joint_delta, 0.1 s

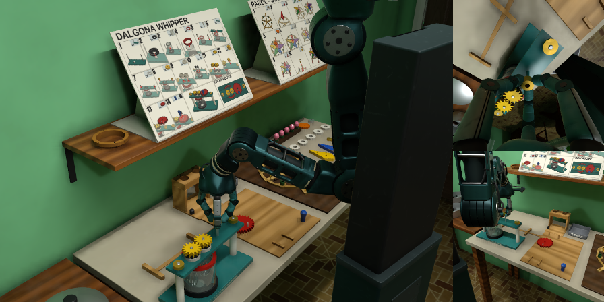R joints -44 -17 132 -15 -78 -158, 278 154 975, -1 1 -100, -94 -34 1, 16, tips 0 -18 152, 13 8 152, -14 8 152. Torso joints 832. Base. Camera -525 797 1698, 68 -57 -45, -64 -77 0

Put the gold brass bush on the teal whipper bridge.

R500500495499505502485t500509496i490494495m509493495 B500500500
